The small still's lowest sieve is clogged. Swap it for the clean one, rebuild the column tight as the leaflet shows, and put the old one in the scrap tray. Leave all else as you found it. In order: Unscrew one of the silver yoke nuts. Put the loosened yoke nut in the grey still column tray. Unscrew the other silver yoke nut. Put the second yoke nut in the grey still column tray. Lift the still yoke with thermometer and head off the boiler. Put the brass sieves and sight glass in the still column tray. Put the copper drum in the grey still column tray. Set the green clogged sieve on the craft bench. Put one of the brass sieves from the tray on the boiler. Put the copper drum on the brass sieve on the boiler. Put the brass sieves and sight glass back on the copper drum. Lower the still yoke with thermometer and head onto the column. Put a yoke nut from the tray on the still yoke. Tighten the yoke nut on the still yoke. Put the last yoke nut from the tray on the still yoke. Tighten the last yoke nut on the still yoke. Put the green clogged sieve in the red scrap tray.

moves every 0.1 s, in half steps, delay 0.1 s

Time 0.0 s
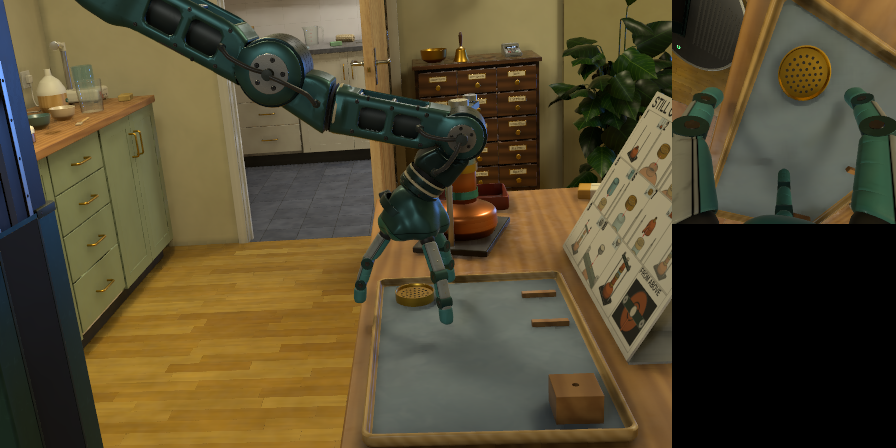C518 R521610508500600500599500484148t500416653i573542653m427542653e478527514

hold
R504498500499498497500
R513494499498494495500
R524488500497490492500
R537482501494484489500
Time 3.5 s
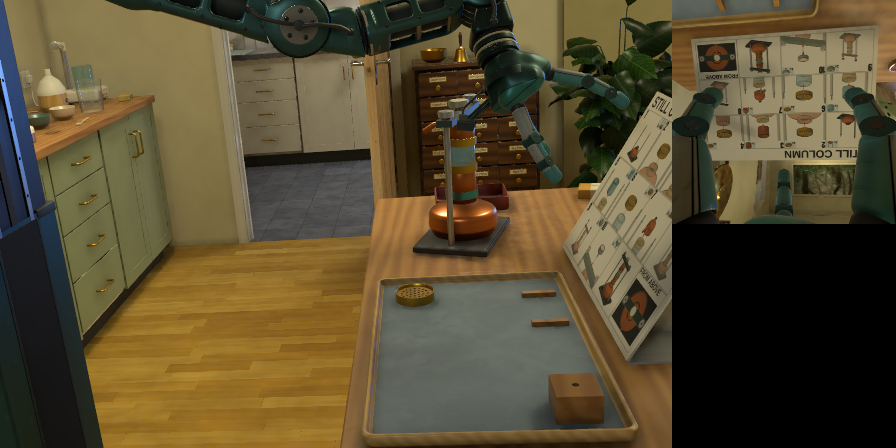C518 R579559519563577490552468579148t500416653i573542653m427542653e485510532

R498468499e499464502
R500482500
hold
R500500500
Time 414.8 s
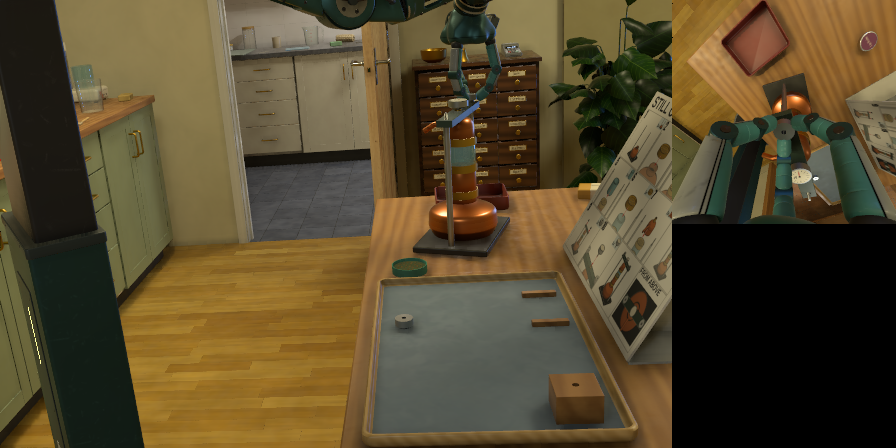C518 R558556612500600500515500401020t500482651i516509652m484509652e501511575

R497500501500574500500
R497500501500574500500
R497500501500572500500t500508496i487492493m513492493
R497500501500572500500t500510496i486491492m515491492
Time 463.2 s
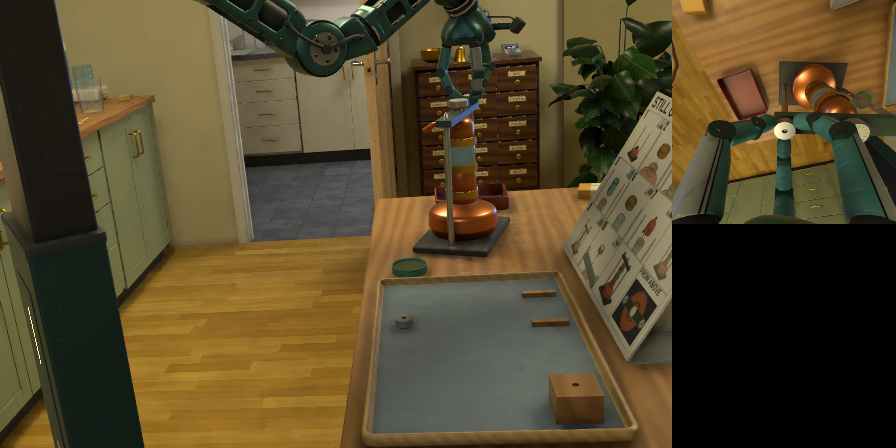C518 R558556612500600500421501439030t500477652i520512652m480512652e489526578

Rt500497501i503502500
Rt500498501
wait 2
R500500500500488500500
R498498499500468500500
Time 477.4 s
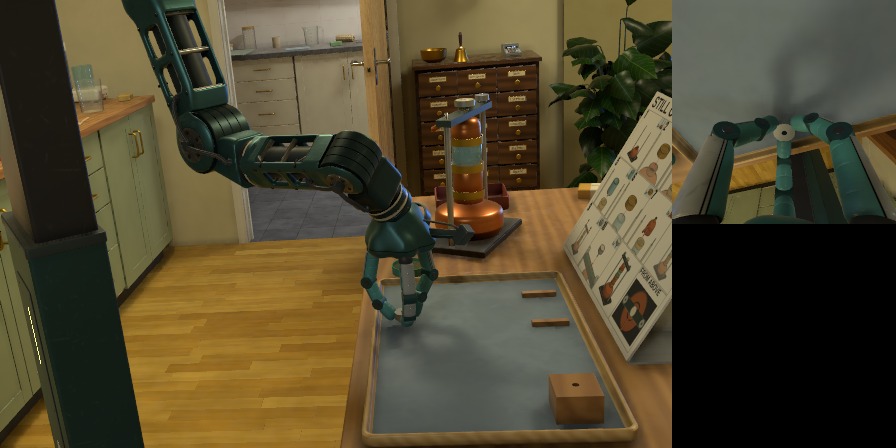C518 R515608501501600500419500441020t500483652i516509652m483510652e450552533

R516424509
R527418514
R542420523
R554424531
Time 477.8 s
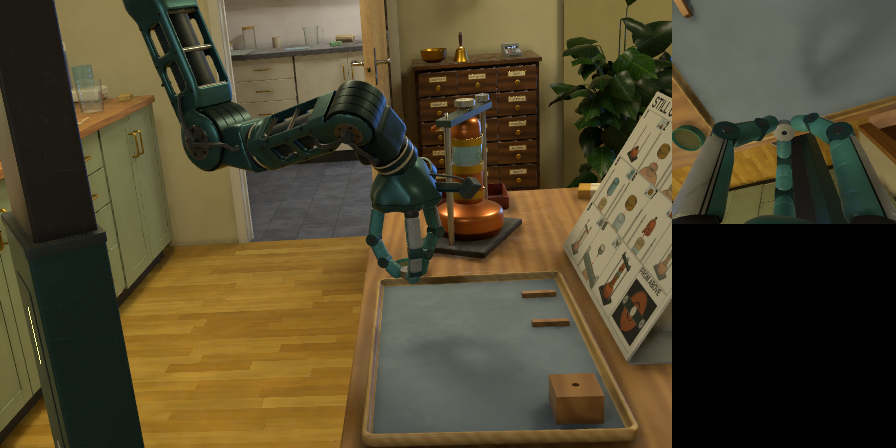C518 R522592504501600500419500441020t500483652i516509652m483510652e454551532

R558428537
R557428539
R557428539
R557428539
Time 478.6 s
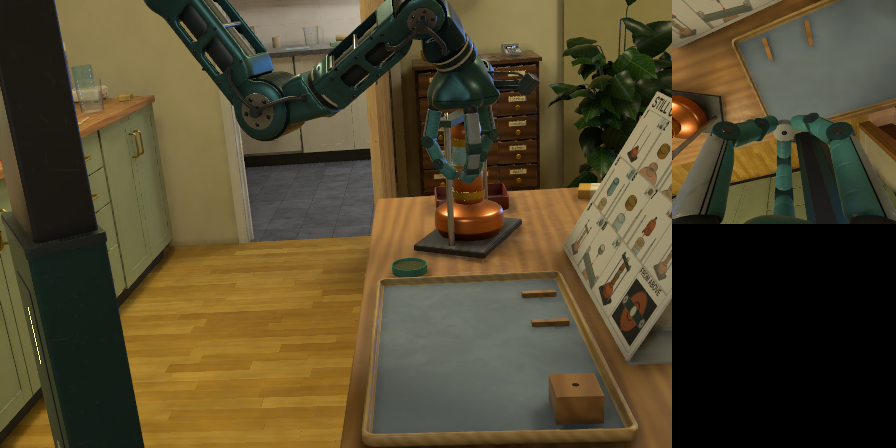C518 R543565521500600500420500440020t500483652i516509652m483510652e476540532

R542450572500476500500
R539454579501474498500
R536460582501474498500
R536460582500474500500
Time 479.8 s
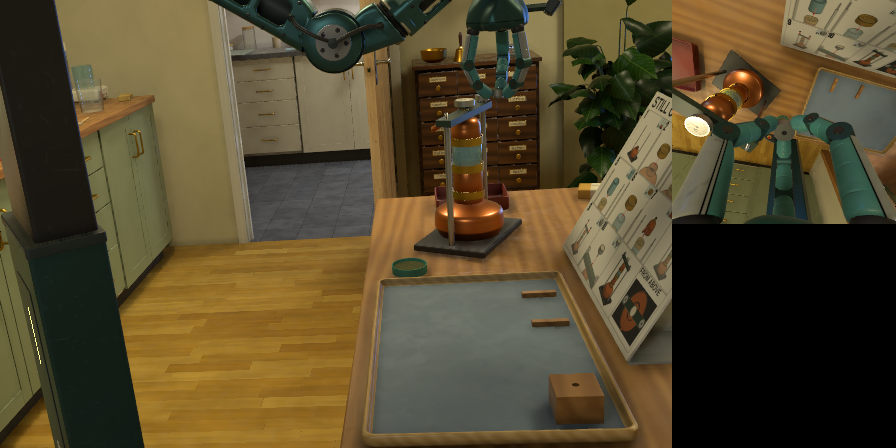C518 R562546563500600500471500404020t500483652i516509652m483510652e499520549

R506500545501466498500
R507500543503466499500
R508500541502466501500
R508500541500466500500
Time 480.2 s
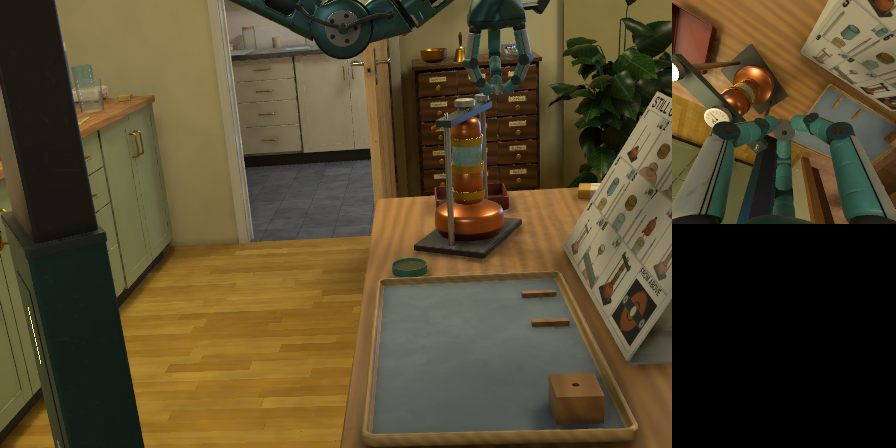C518 R564547573500600501498501400020t500483652i516509652m483510652e502515553

R506500540500466500500
R505500542500466500500
R507498543500466500500
R507498543500466500500
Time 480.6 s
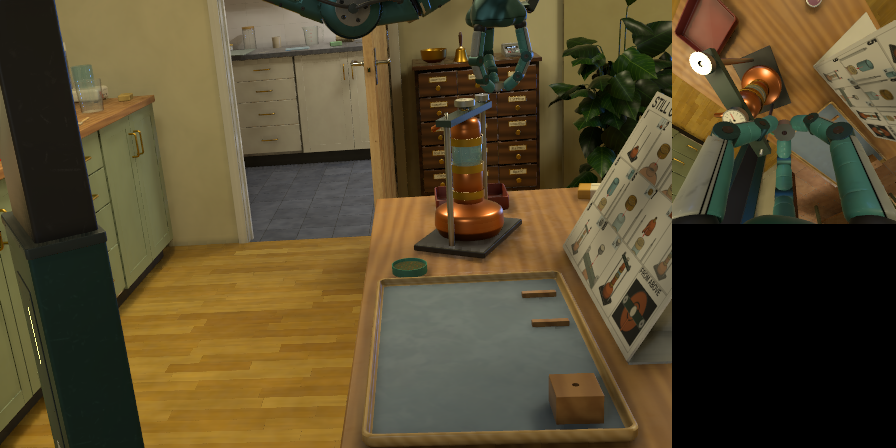C518 R565547581500600500520500402020t500483652i516509652m483510652e506508558

R506498540500468500500
R506498536500474500500
R506500527501480498500
R503500517501486498500
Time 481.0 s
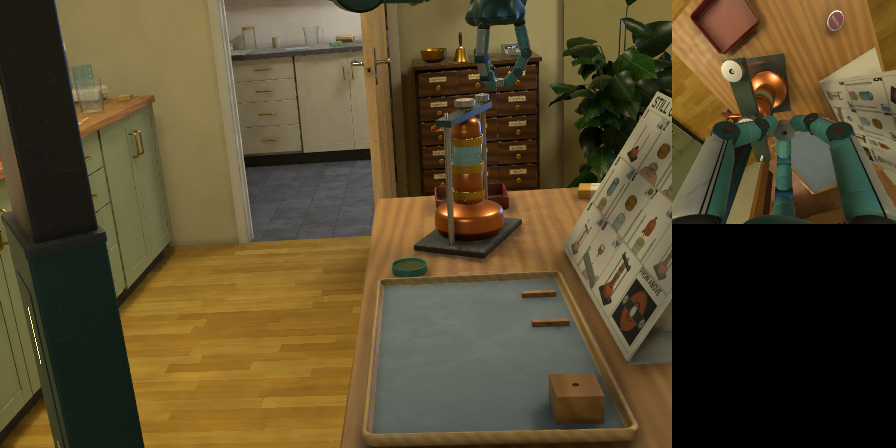C518 R567547589500600501540500408020t500483652i516509652m483510652e509499563

R501500507500492500500
R501498503
hold
hold
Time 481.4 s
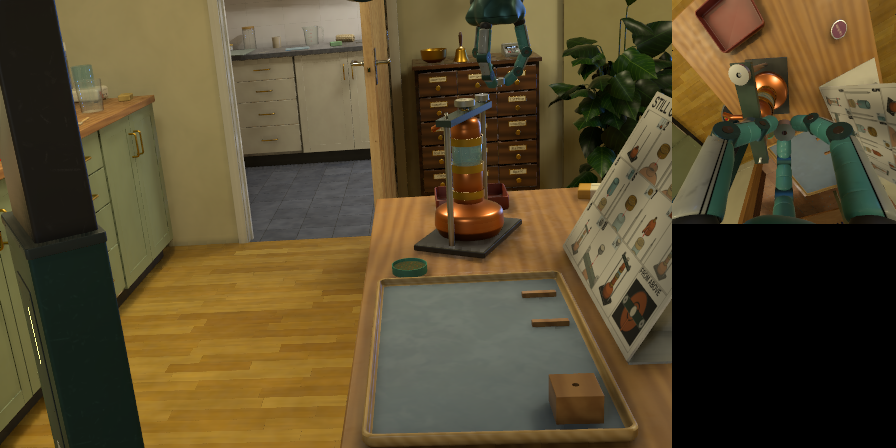C518 R567546589500600500542500409020t500483652i516509652m483510652e509497564

B499500500
B491500500
B476500500
B460500501
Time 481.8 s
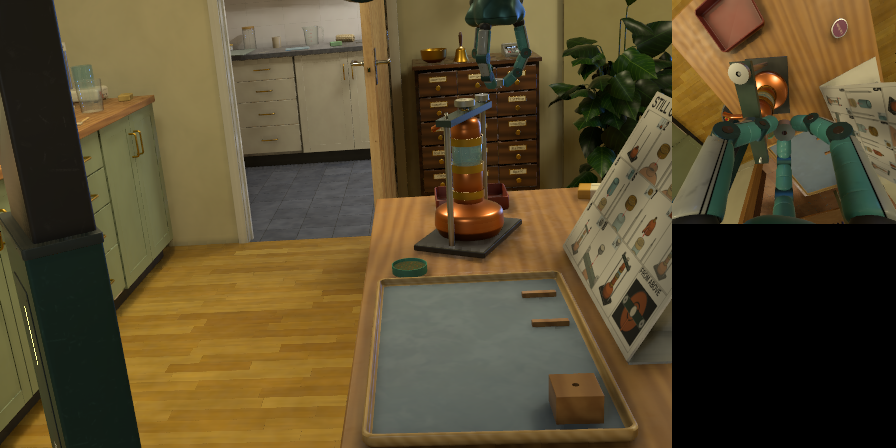C518 R565548588499600500542500409020t500483652i516509652m483510652e506497561

B450500501
B447500501
B453500501
B465500501
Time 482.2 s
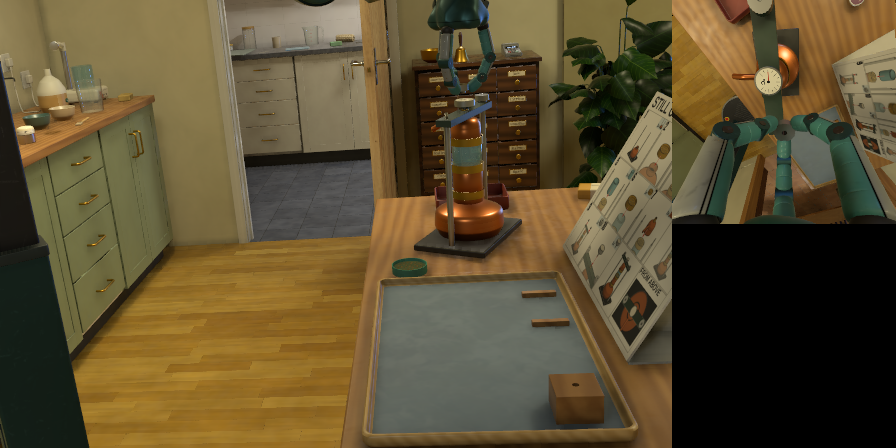C518 R544545576501600501542500409020t500483652i516509652m483510652e488497551

B482500500
hold
hold
hold
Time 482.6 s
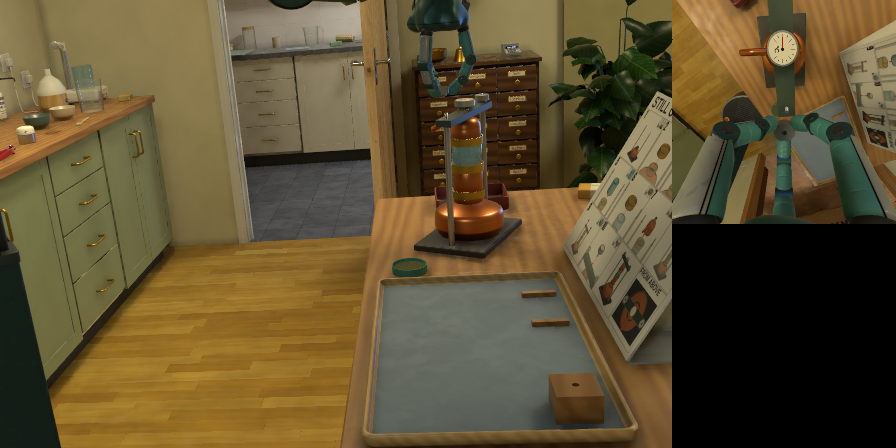C518 R542547575500600500542500409020t500483652i516509652m483510652e484497549

hold
hold
hold
hold
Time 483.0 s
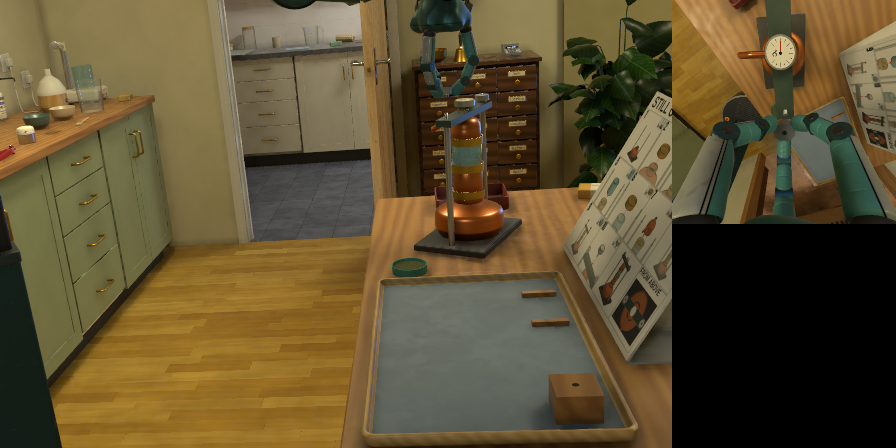C518 R541546574500600501542500409020t500483652i516509652m483510652e484497549

hold
hold
hold
R498500499
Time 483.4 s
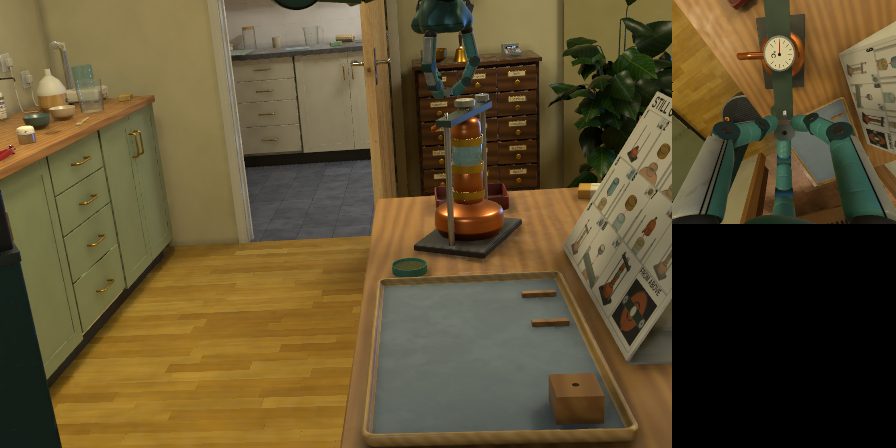C518 R542547575500600500542500409020t500483652i516509652m483510652e484497549

R498502499500498500500
R501508503
R506512507500496500500
R508514506500496500500
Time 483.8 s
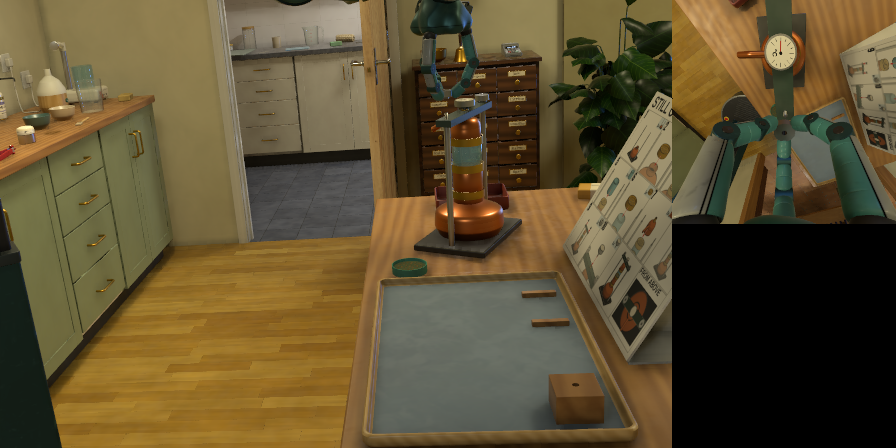C518 R542548575500600500543500410020t500483652i516509652m483510652e485495549

R507514503500494500500
R502514501500494500500
R499510502501494498500
R499506502
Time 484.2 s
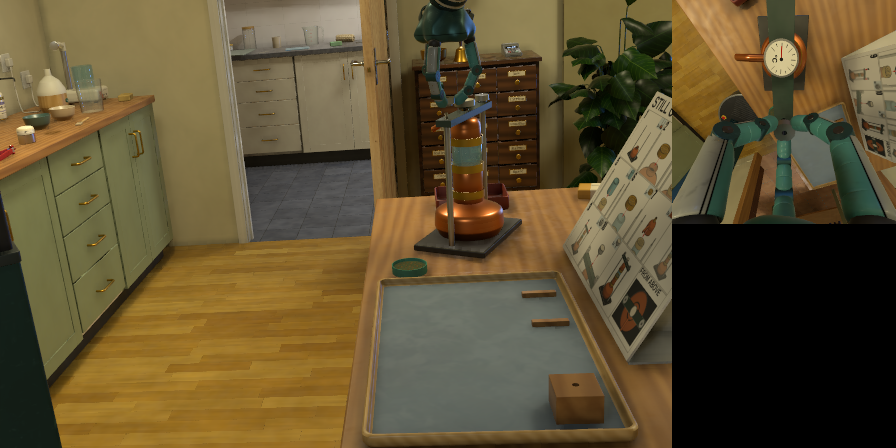C518 R543551576500600501547500412020t500483652i516509652m483510652e486490550

R500504500500498500500
hold
hold
R500502500
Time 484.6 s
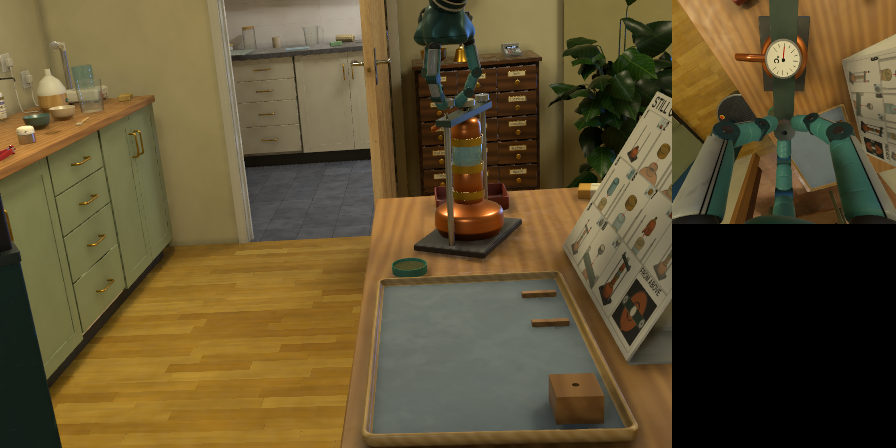C518 R543552576500600501548500412020t500483652i516509652m483510652e486489550

hold
hold
hold
R499500497500496500500
R497502497500494500500
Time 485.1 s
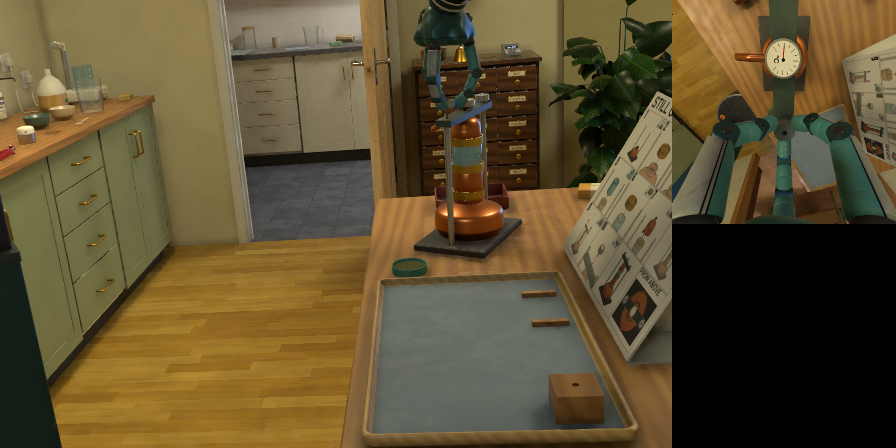C518 R543552576500600501549501413020t500483652i516509652m483510652e487488550

R497502497500492500500
R495504496500494500500
R497500497500496500500
R498502499
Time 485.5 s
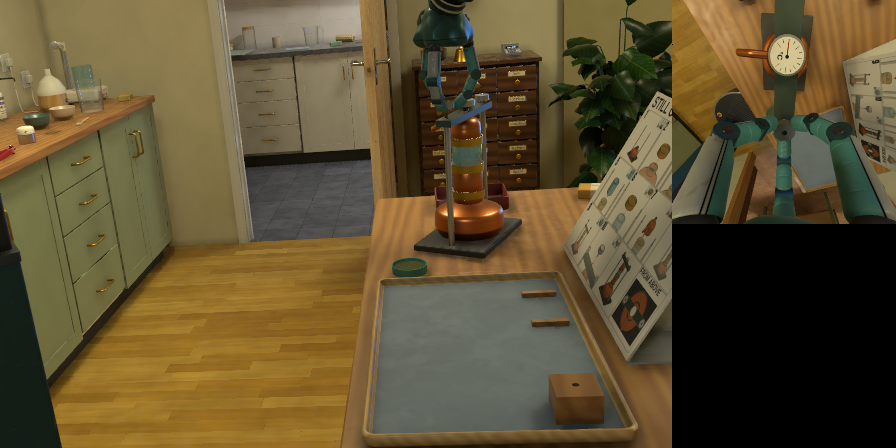C518 R542553575500600501552500415020t500483652i516509652m483510652e487488550

hold
hold
hold
hold
R500502500
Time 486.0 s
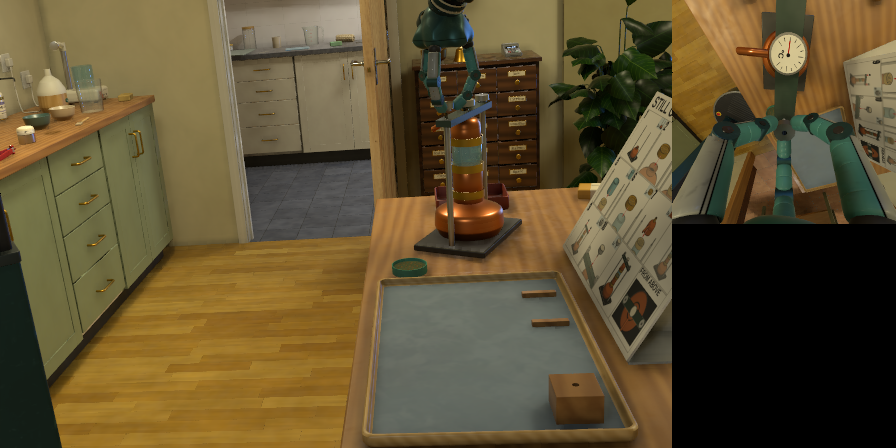C518 R542553575500600500552500415020t500483652i516509652m483510652e487487550

hold
R500502500e502484501
R499504502
Re499504502
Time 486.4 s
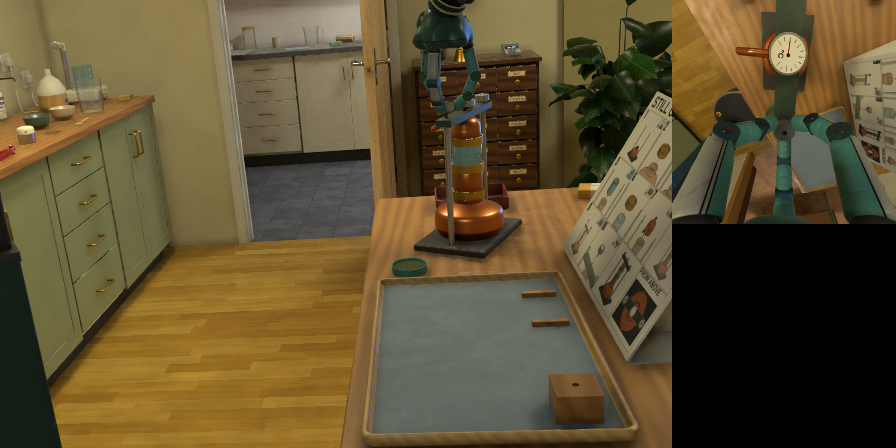C518 R542553575500600500553501415020t500483652i516509652m483510652e487485550

R500504500
hold
R499504497
R498504499e500490500
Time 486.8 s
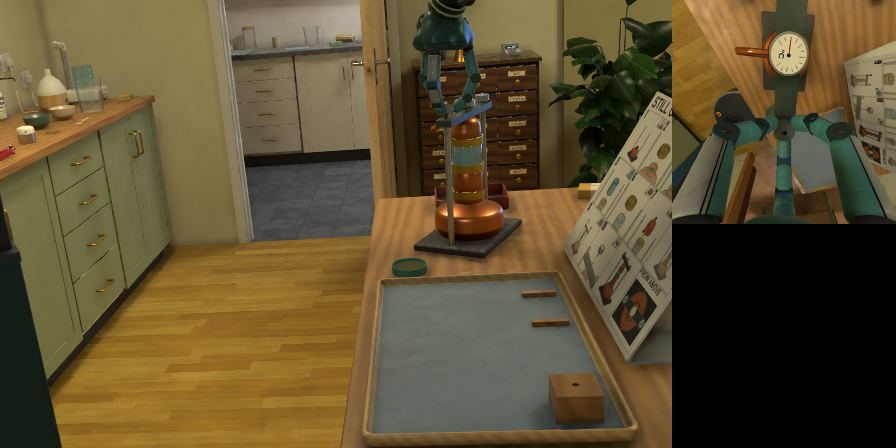C518 R542554575500600501553500415020t500483652i516509652m483510652e487486550

R500504500
R500502500
R499504502e497514501
Rt500511495i483492491m516492492
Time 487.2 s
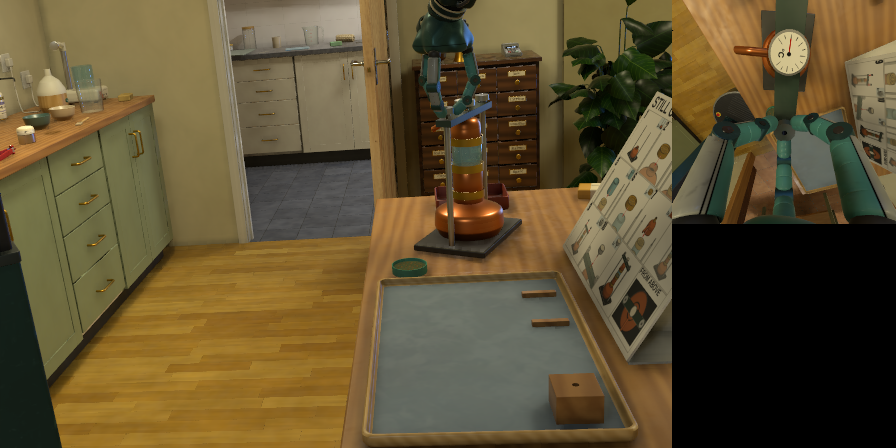C518 R542555575500600500552500415020t500483652i516509652m483510652e487486550

hold
hold
hold
hold
R497500501498500499500e496512500
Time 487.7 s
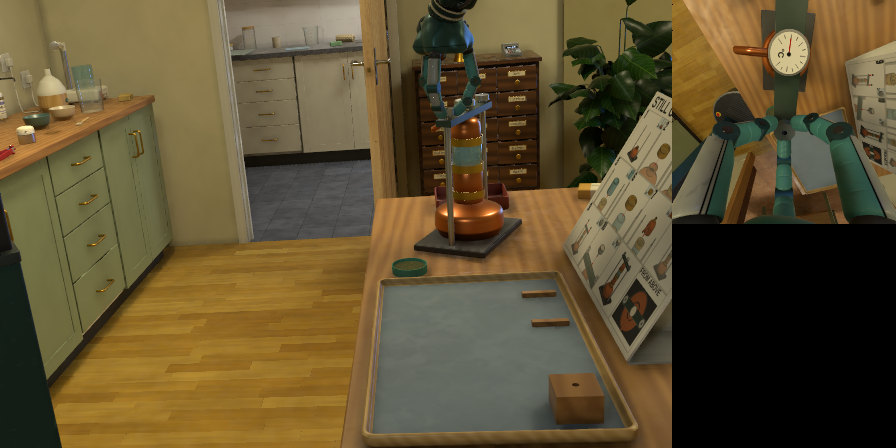C518 R542555575500600500552500415020t500483652i516509652m483510652e487487550

R498500499498502499500e494526499
R502502501500514500500
R503502499500530500500
R503502499500550500500
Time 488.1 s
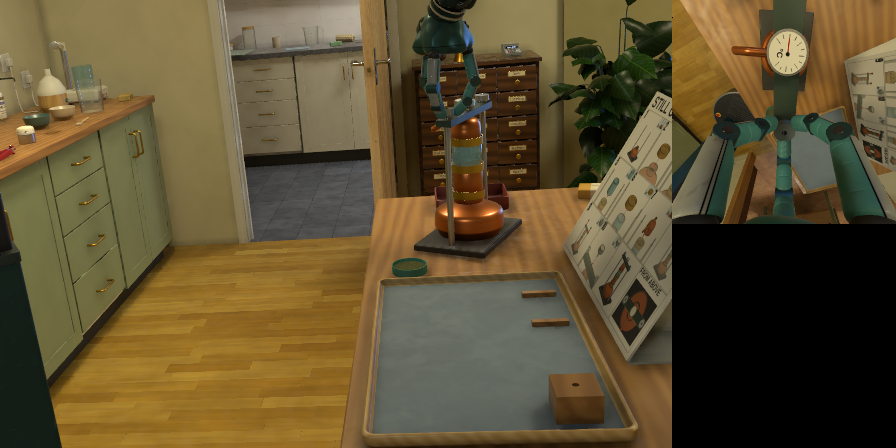C518 R542555575500600500547500412020t500483652i515509652m483510652e485495549

R501502498500566500500
R501502498500574500500
R501502498501576498500
R500502500501574498500
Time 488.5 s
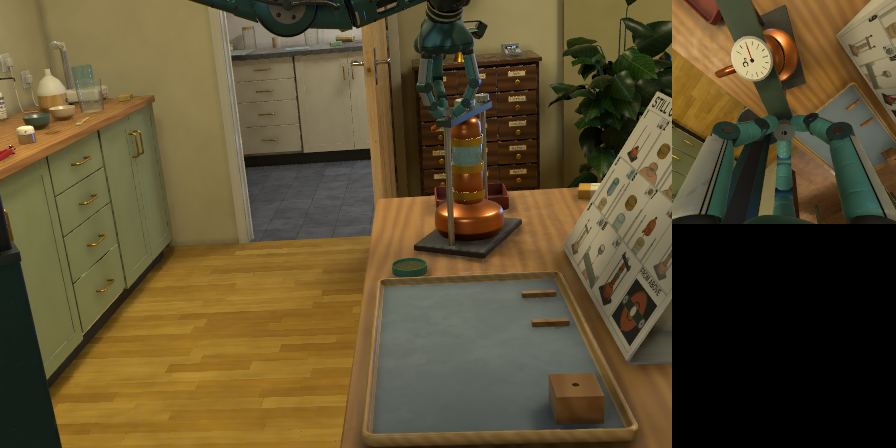C518 R542555575500600500503500400020t500483652i515509652m483510652e478512548

R500502500500574500500
R500502500500574500500i483492491m516491491
R501502498500574500500i483492491
R499502497500574500500i483492491
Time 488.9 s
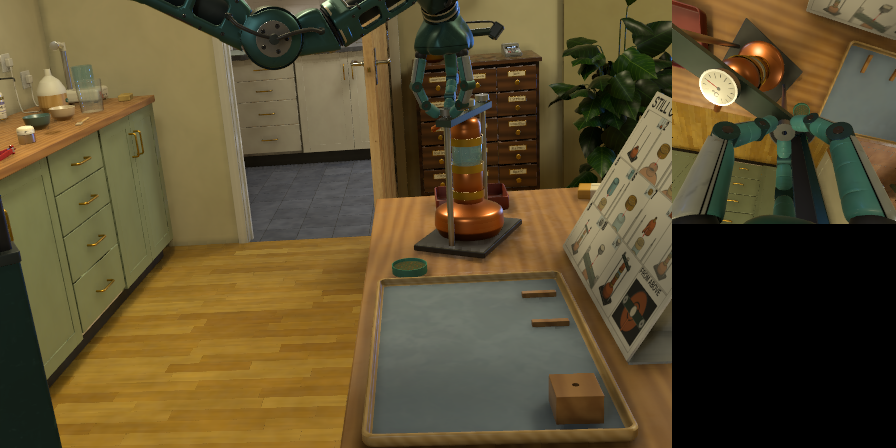C518 R542555575500600500452500412019t500483652i515509652m483510652e472521549

R498502499500572500500i484492491
R498500499498560499500i484492491
R498500499498544499500i483492491m516492492
R498500499500524500500
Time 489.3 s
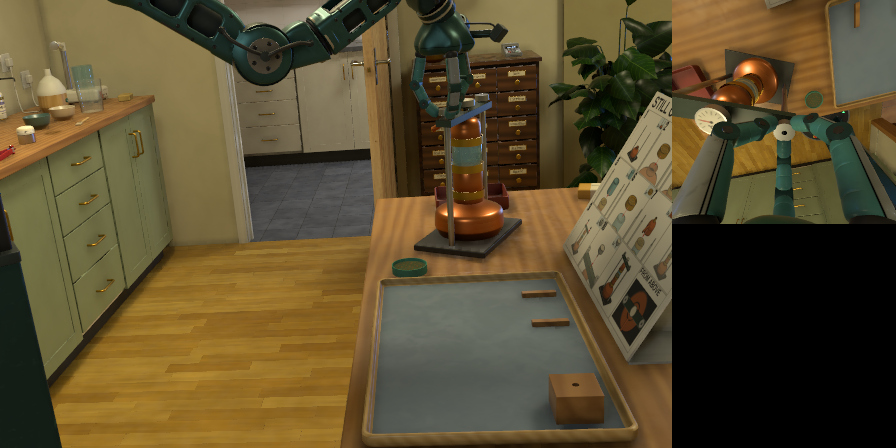C518 R542555575500600500418500443019t500483652i515509652m484509652e469525552

R498500499500508500500
hold
hold
R498498499t500506498i491496496m508496496
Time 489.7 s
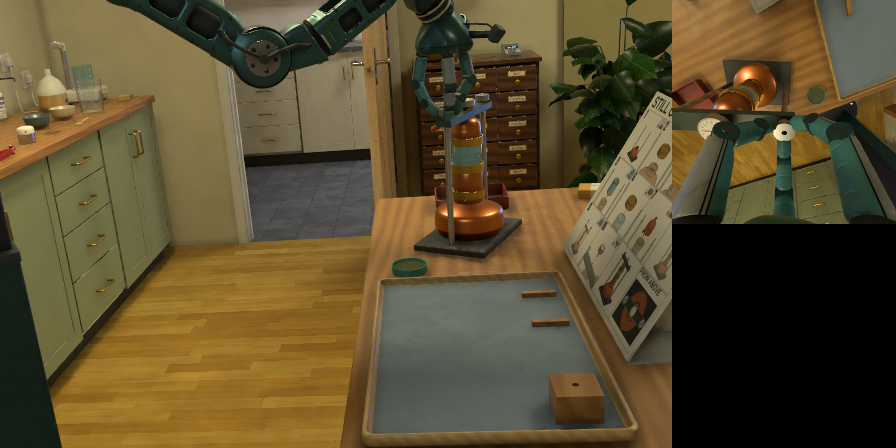C518 R542555575500600500414500449020t500482652i515509652m483510652e468525552

R496496498t500501500i499500500m501500500
Rt500499500i501500500m499500500
R496496498500496500500t500499500i501501500m499501500
R498498499500478500500t500498499i502501499m498501499
R498498499500456500500t500498499m498501500
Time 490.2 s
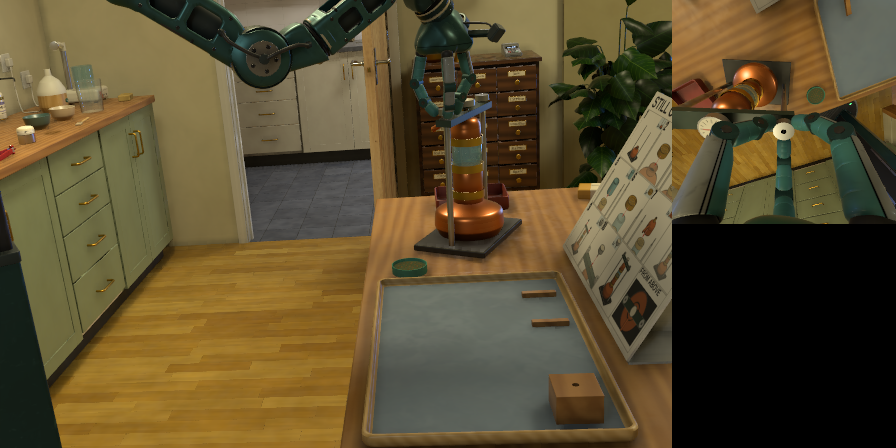C518 R542555575500600500415500447024t500479653i517510652m482510652e469525551

R500498500500426500500t500495499i505503500m496502500
R502498501500404500500t500495500
R503500499500392500500
R503500499500390500500t500499500
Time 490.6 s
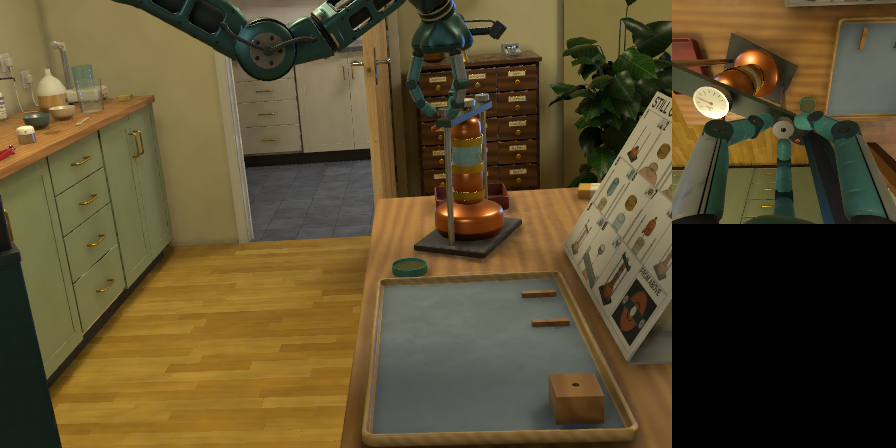C518 R542555575500600499457500410033t500474652i521512652m479512652e474518548

R501500498502392501500
R500500500502398501500m499500501
R501500503502416501500
R501498503500438500500
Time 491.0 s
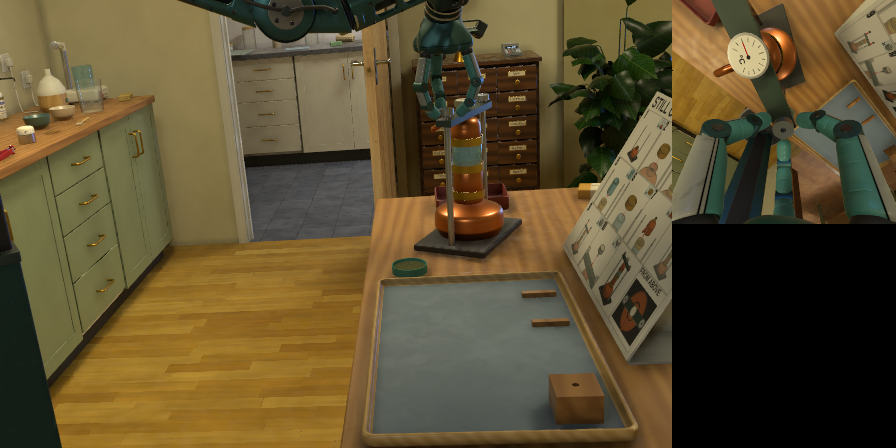C518 R542555574500600500530500405035t500474652i522513652m478513652e483501548

R499498502500462500500
R498500499500484500500
hold
hold
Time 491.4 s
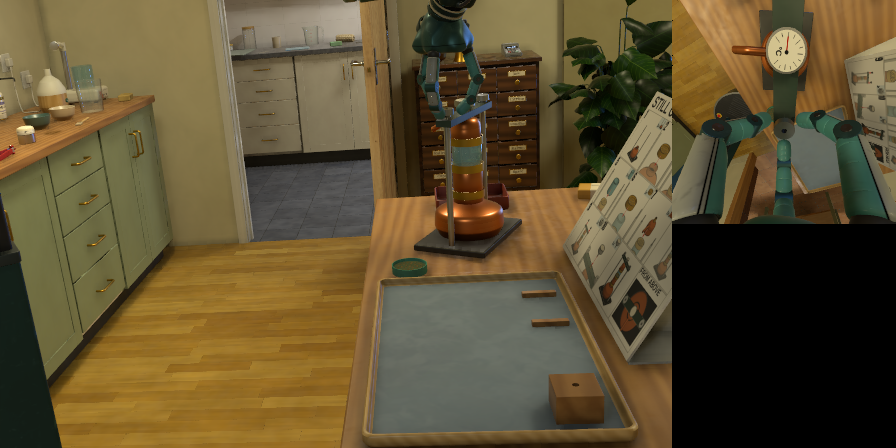C518 R542555575500600500551500414035t500474652i522513652m477513653e486492549

R500500500m501499500
Rt500505500i496498500m505497499
hold
Ri496498500m505497500
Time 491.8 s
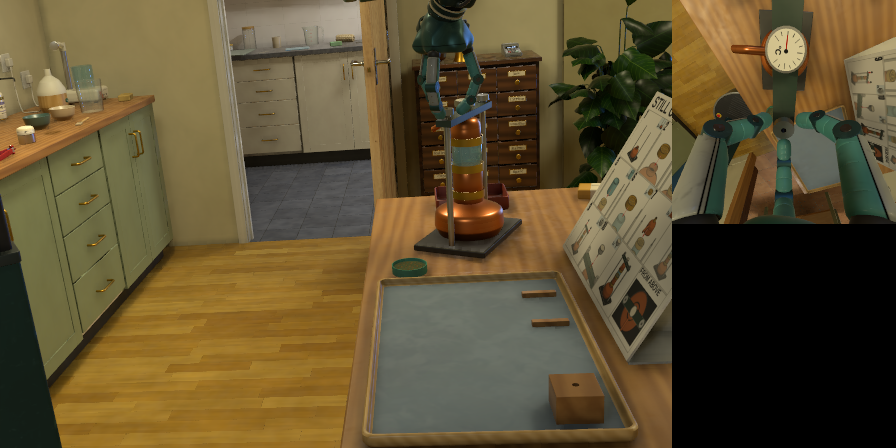C518 R542555574500600500551500414029t500477652i520511652m481511652e486492549

Rt500505500i496498500m504498500
Ri496498500m504498500
Rt500502500i496498500m504497500
R500502500500508500500t500503498i496498498m504498498
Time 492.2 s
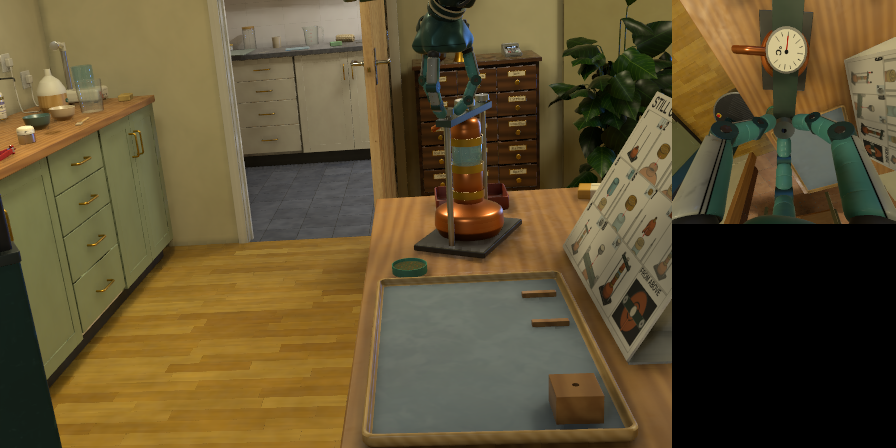C518 R542555575500600500551500414023t500480653i517510653m484509653e486492549

R500502500500522500500t500508497i490494495m510494495
R500502500500542500500t500513494i485491491m515491491
R500500500500560500500t500513494i484491491m516491491
R500500500500570500500
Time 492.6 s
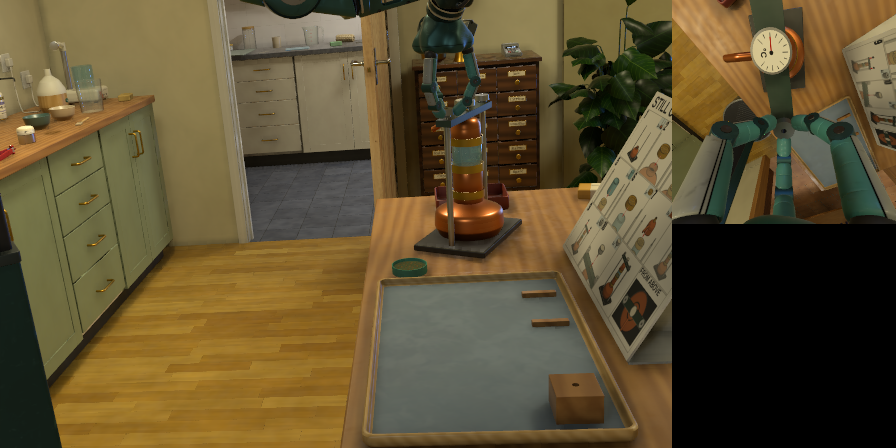C518 R542555575500600500519500402020t500481652i516509652m485509652e482505548

R500500500500572500500
R500500500500572500500
R500500500500572500500
R500500500500572500500
